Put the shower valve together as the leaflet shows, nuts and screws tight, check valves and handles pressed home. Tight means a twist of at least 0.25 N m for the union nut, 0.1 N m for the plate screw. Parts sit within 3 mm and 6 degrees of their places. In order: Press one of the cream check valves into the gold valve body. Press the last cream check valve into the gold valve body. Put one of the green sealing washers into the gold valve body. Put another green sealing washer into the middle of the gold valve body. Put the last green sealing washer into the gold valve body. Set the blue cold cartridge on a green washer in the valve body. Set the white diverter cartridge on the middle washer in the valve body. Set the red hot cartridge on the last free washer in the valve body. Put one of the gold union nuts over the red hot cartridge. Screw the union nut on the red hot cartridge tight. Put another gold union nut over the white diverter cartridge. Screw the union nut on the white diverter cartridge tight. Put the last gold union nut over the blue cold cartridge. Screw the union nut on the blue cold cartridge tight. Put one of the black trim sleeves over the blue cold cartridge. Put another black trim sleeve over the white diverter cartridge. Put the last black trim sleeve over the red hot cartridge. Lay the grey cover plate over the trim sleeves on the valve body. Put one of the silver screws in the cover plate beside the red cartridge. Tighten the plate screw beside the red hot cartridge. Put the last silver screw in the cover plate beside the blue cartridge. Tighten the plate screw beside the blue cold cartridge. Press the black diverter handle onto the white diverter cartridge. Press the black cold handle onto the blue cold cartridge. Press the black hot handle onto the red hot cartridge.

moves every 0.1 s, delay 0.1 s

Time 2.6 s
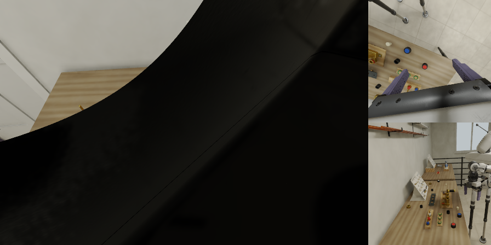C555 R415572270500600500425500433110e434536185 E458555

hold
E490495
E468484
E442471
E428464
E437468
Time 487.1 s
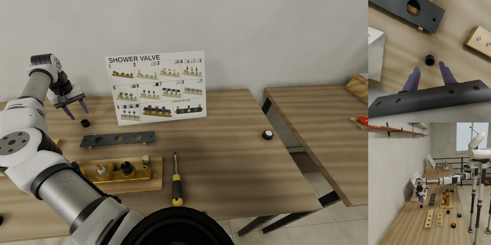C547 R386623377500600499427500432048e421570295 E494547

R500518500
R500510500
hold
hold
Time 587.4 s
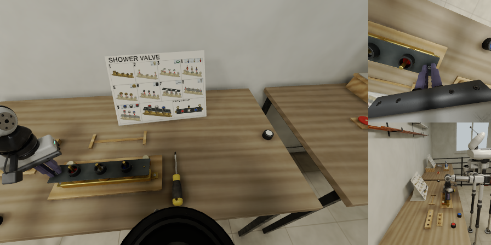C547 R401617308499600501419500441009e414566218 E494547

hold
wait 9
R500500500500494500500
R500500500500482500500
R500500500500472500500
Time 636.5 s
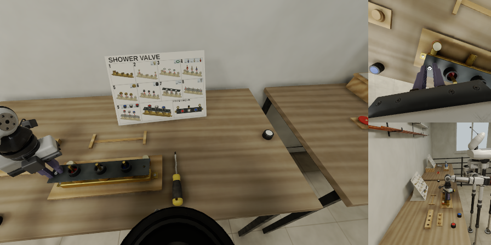C547 R400617307499600501581500559016e414570218 E494547

hold
hold
R500500500500500500484
hold
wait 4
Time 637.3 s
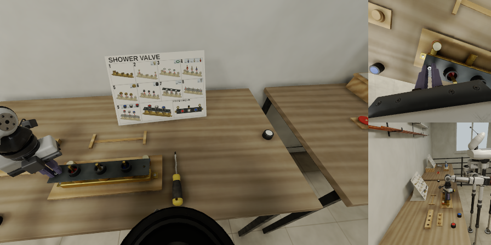C547 R400617307499600501581500559009e414570218 E494547

hold
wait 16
R500500500500509500500
R500500500500525500500
R500500500499537500500
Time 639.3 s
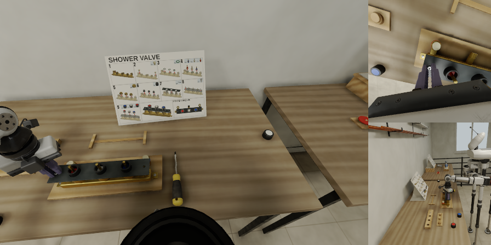C547 R400617307499600501586500552009e414570218 E494547

R500500500499542501500
R500500500500543501500
R500500500500543501500
R500500500500543501500
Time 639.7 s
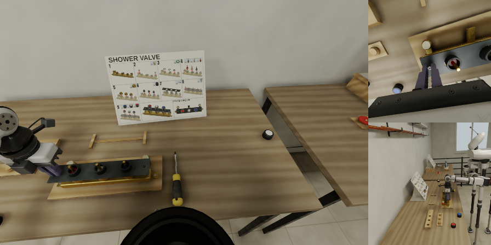C547 R401617307499600501600501496009e414571218 E494547

R500500500499543501500
R500500500499543501500
R500500500499543501500
R500500500500543500500
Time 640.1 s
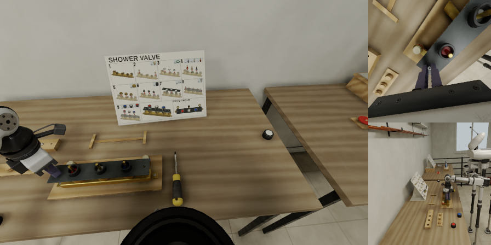C547 R401617308498600501580502441009e413573218 E494547

R500500500500542500500
R500500500500542500500
R500500499500543501500
R500500499499543501500
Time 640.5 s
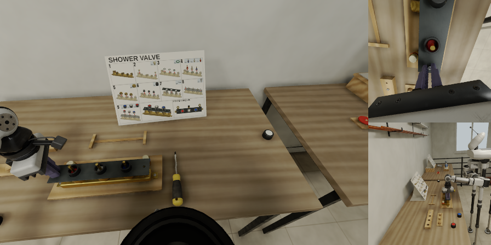C547 R401617307499600502533502406009e413574218 E494547

R500500500499543501500
R500500500499543501500
R500500500500543500500
R500500500500543500500
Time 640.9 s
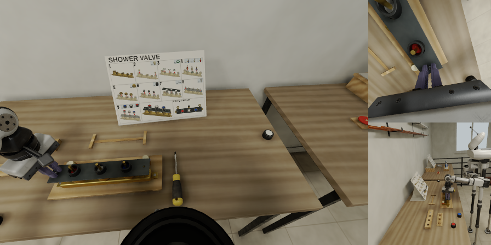C547 R401618307499600502474501403009e413575218 E494547

R500500500499543501500
R500500500499543501500
R500500500500534501500
R500500500500518500500
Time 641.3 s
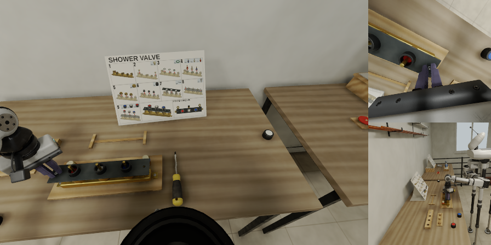C547 R401618307499600501425500434009e413576218 E494547

hold
hold
R500500500500500500515
R500500500500500500507
hold
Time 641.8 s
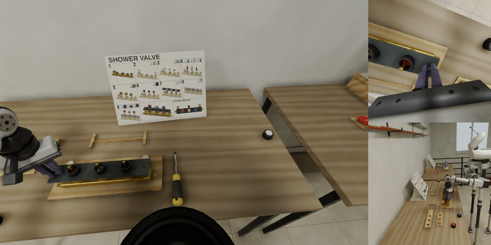C547 R401618307499600502419500442009e413576218 E494547

hold
hold
hold
hold
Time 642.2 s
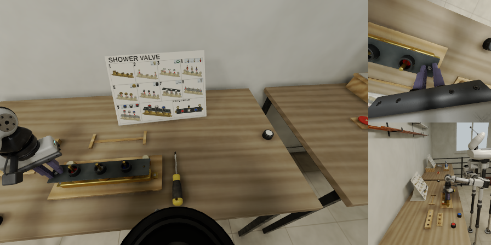C547 R401618307499600502419500442016e413576218 E494547

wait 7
R500500500500493500500
R500500500500481500500
R500500500500471500500
R500500500501467499500
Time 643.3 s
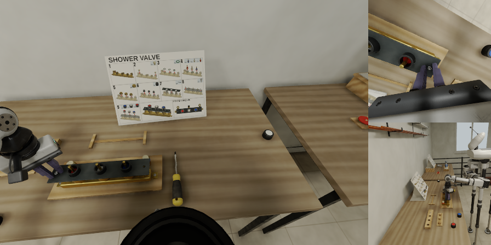C547 R401618307499600501430500429016e413576218 E494547

R500500500501467499500
R500500500500467500500
R500500500500467500500
R500500500500467500500
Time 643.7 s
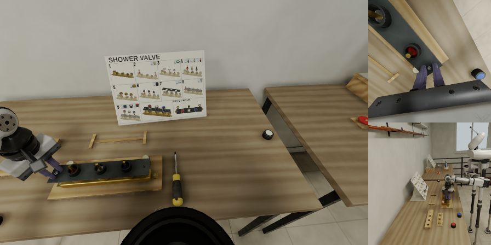C547 R401618307499600501469501405016e413575218 E494547

R499500500501466499500
R500500500501466499500
R500500500500467499500
R500500500500467500500
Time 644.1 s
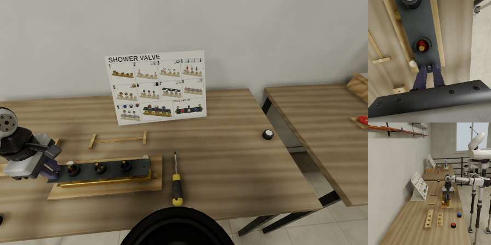C547 R401618307499600502516502401016e414573218 E494547

R500500500500467500500
R500500499501467500500
R500500500501467499500
R500500500500467499500
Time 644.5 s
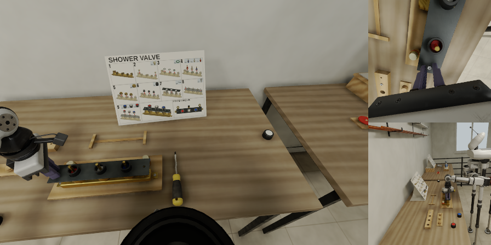C547 R401618307498600501558502418016e414571218 E494547

R500500501500467499500
R501500500500467500500
R501500500501467500500
R500500500501467500500
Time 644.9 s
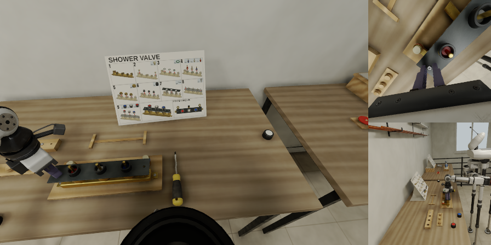C547 R401618307499600501588502453016e414570218 E494547

R499500500500467499500
R499500500500466499500
R500500500500466500500
R501500500500467500500
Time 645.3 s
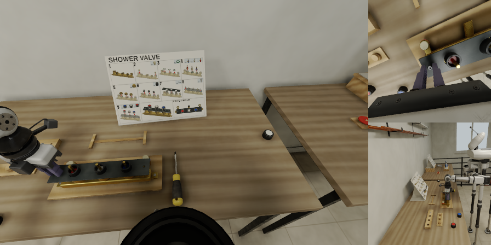C547 R400618307499600501600501492016e414568218 E494547

R501500500501467500500
R500500500501467500500
R499500500500467499500
R500500500500474499500
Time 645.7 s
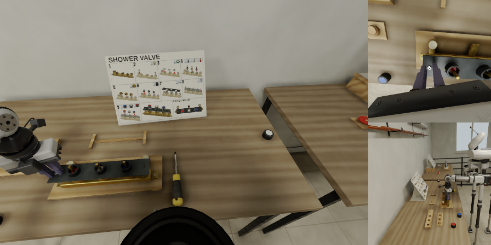C547 R401618307499600501590501543016e414566217 E494547

R500500500500486500500
hold
hold
hold
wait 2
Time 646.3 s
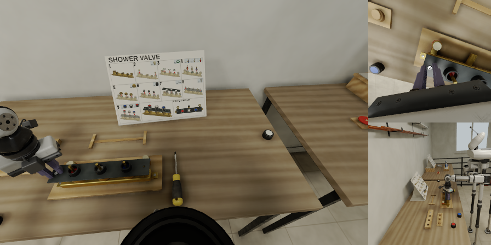C547 R400618307499600501581501558016e415565217 E494547

hold
R500500500500500500484
hold
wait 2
R500500500
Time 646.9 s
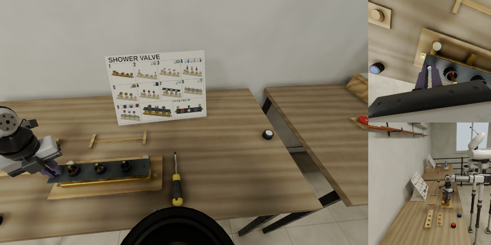C547 R401618307499600501581500558009e415565217 E494547

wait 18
R500500500500509500500
R500500500500525500500
R500500500500537500500
R500500500500542501500
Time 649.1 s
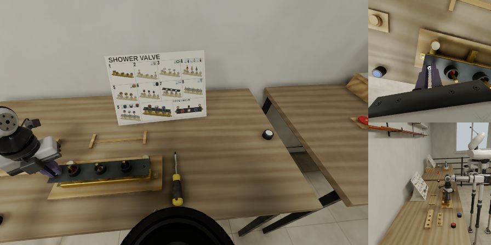C547 R401618307499600501589500546009e414565217 E494547

R500500500500543501500
R500500500499543501500
R500500500499543501500
R500500500499543501500
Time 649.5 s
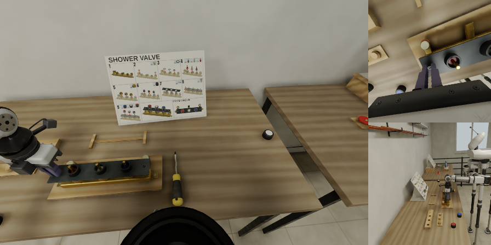C547 R401618307499600501599501489009e414567217 E494547

R500500500500543500500
R500500500500543500500
R500500500500543500500
R500500500499543501500
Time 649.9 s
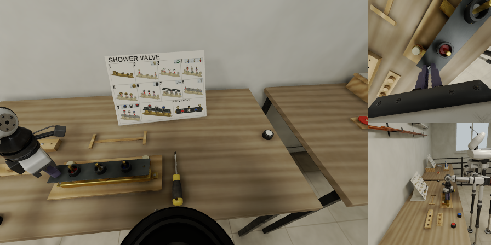C547 R401618307499600501576502435009e414569217 E494547

R500500500499543501500
R500500500500543501500
R500500500500542500500
R500500500499542500500
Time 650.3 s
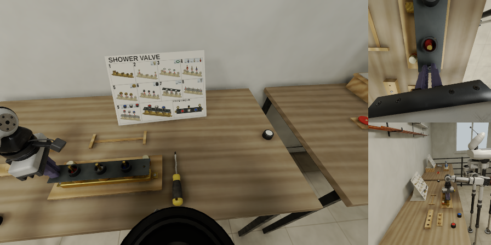C547 R401618307499600501533502405009e414571218 E494547

R500500500499543501500
R500500500500543501500
R500500500500543501500
R500500500499543500500
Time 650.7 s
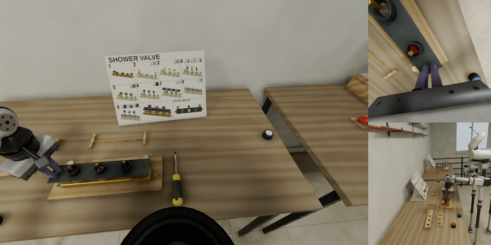C547 R401618307499600502467501406009e414572218 E494547

R500500500499543501500
R500500500500534501500
R500500500500518500500
hold
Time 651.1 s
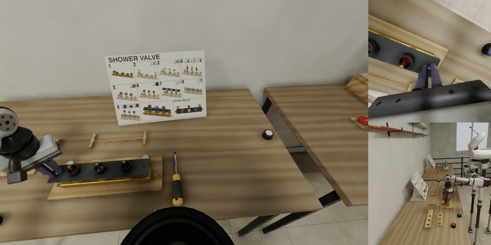C547 R401618307499600502422500438009e413574218 E494547

hold
R500500500500500500515
R500500500500500500507
hold
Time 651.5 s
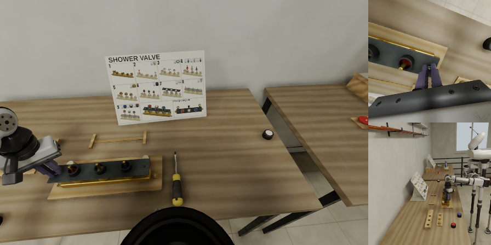C547 R401618307499600501419500442009e413574218 E494547

hold
hold
hold
hold
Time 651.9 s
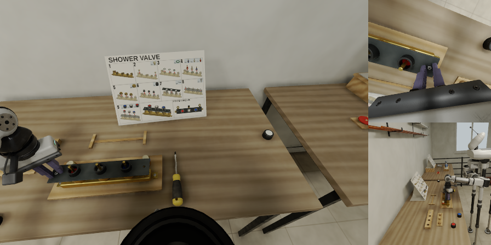C547 R401618307499600501419500442016e413574218 E494547

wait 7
R500500500500493500500
R500500500500481500500
R500500500500471500500
R500500500501467500500
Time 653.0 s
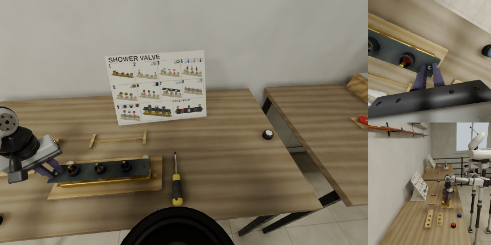C547 R401618307499600501426500433016e413573218 E494547

R500500500501466499500
R500500500500467499500
R500500500500467499500
R500500500500467500500
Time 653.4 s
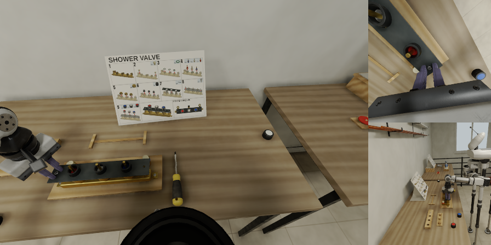C547 R401618308499600501469501405016e414572218 E494547

R500500499501467500500
R500500500501467500500
R500500500500467499500
R501500500500467499500
